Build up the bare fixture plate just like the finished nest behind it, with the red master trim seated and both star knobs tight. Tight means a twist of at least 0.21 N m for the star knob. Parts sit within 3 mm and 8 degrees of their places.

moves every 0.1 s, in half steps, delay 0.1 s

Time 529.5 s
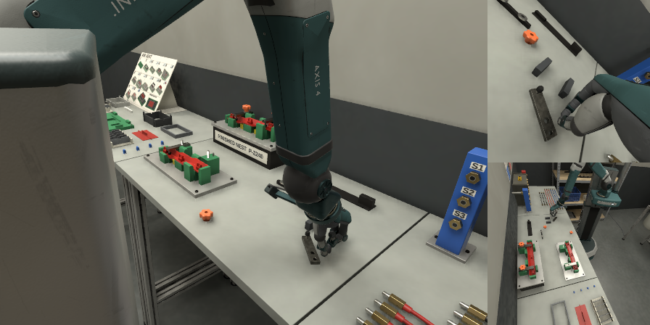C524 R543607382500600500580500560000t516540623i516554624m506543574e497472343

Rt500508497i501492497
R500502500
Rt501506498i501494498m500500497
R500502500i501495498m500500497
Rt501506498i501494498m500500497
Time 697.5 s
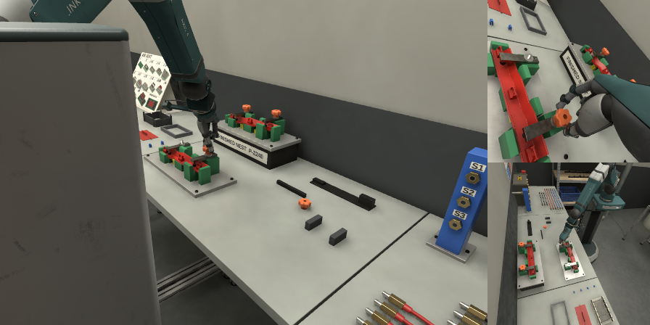C524 R473587474500600500529500596002t500535624i531561625m507543572e450473385

Rt508503500i495496499
Rt509503499i494497498
Rt510503499i492497498
Rt511503498i492496498
Rt512504498i492495498
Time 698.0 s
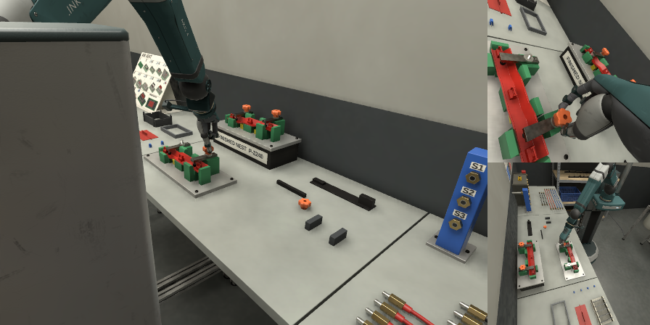C524 R473587474500600500529500596008t506531624i524565625m507543572e450473385

Rt511506498i493494498
Rt509507498
Rt505499500i497501500
Rt503496500i498504500
Rt502495500i499505500
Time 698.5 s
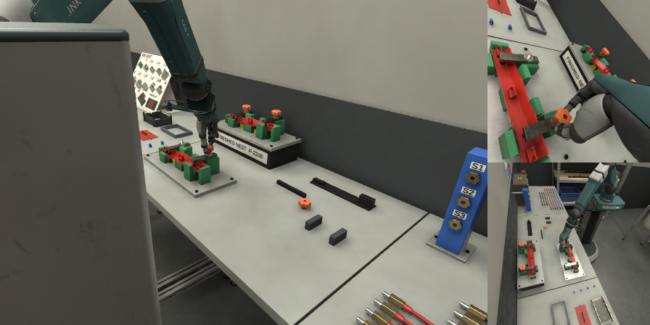C524 R473587474500600500529500596013t516527624i515568625m507543572e450473385

Rt497496500i503504500
Rt489499500i510501500
Rt483505500i516495500
Rt483508500i516492500
Rt491509500i509492500
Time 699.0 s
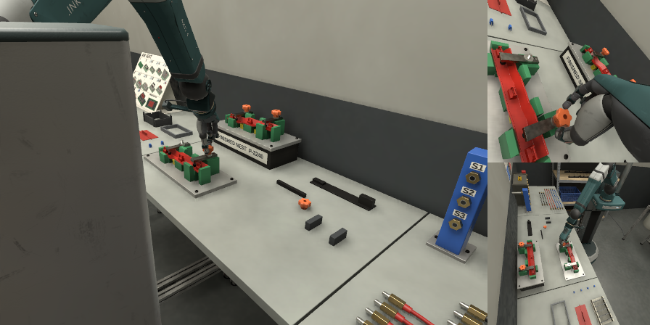C524 R473587474500600500529500596014t501526625i530568625m507543572e450473385

Rt500509499i501492499
Rt506510499i495491498
Rt507509499i495491498
Rt507504500i496495499
R500500500t507503500i495496499
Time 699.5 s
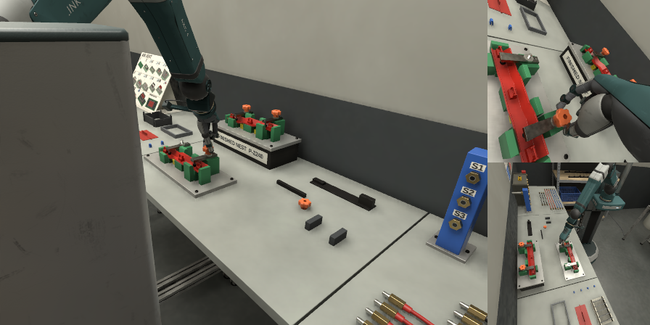C524 R473587474500600500529500596002t500535624i531561625m507543572e450473385

Rt509502499i494497498
Rt510503499i493497498
Rt511503499i492497498
Rt512504498i492496498
Rt511505498i492495498
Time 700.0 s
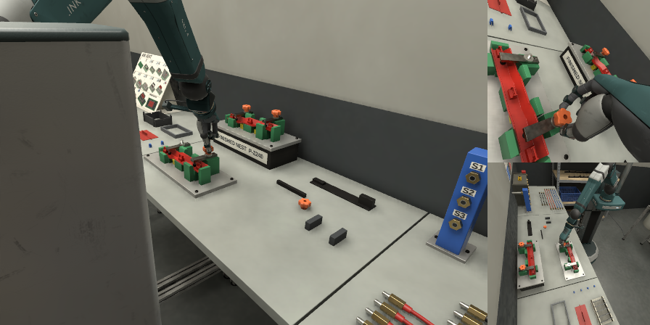C524 R473587474500600500529500596010t507530624i523566625m507543572e450473385

Rt510506498
Ri497493499
Rt504497500i498503500
Rt503495500i499505500
Rt499495500i500505500
